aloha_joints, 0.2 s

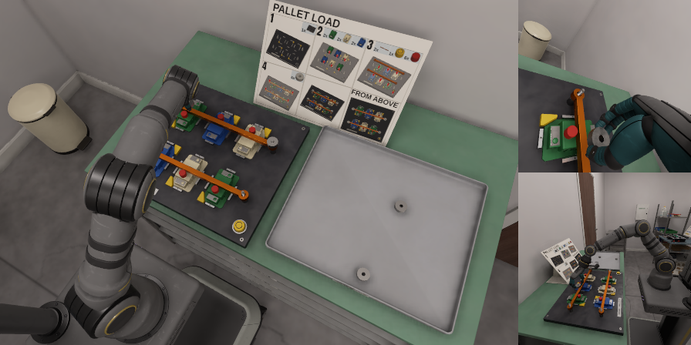R joints 12 34 32 88 6 32 -40, 566 176 117, 0 0 -100, 69 72 0, 23, tips 13 21 104, 20 56 105, 5 58 105. Torso joints 541. Base. Camera 162 -325 869, 36 26 -90, 47 -88 -7
[0.214, 0.595, 0.562, 1.528, 0.100, 0.555, -0.691, 0.28, 0.013, 0.021, 0.104, 0.020, 0.056, 0.105, 0.005, 0.058, 0.105, 0.541, 0.000, 0.000, 0.000]

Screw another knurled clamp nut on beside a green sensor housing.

[0.039, 0.759, 0.561, 1.283, 0.026, 0.662, -0.705, 0.10, 0.014, 0.034, 0.101, 0.019, 0.051, 0.104, 0.005, 0.051, 0.103, 0.541, 0.000, 0.000, 0.000]
